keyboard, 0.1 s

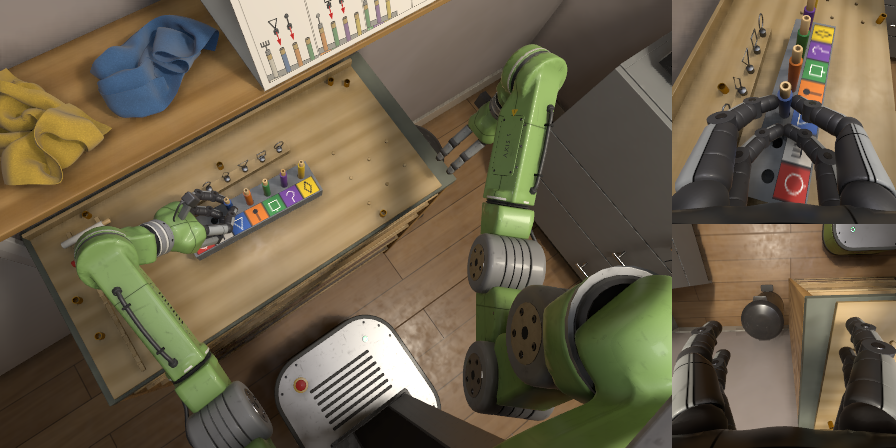R 360 819 411, 0 100 0, -83 0 -56, 126, tips 18 -74 147, 18 74 147, -18 74 147, -18 -74 147. L -157 819 249, 52 69 50, 70 0 -72, 10, tips 19 13 146, 18 -13 146, -18 -6 147, -18 6 147. Base. Camera 894, 8 96 27, 100 -8 0

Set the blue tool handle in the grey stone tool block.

L> z2 thumb 0 1 0 index 0 -1 0 middle 0 -1 0 ring 0 1 0
